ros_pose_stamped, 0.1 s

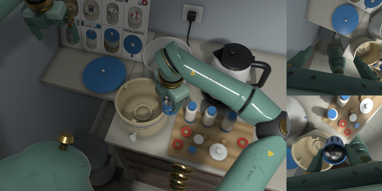R 449 -172 215, 0 -1 -100, -77 -64 1, 56. L 560 189 352, 0 0 -100, 0 -100 0, 110. Camera 60 -184 919, 49 12 -86, 14 -99 -6
right_pose: {position: {x: 0.4494, y: -0.1723, z: 0.2153}, orientation: {x: 0.906, y: -0.423, z: 0.000, w: 0.004}}
right_gripper: {position: 0.0556}
left_pose: {position: {x: 0.5601, y: 0.1889, z: 0.3524}, orientation: {x: -1.000, y: 0.000, z: 0.000, w: 0.000}}
left_gripper: {position: 0.1100}

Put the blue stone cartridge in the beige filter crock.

right_pose: {position: {x: 0.4673, y: -0.1290, z: 0.2159}, orientation: {x: 0.906, y: -0.423, z: 0.001, w: 0.001}}
right_gripper: {position: 0.0456}
left_pose: {position: {x: 0.5599, y: 0.1890, z: 0.3524}, orientation: {x: -1.000, y: 0.000, z: 0.000, w: 0.000}}
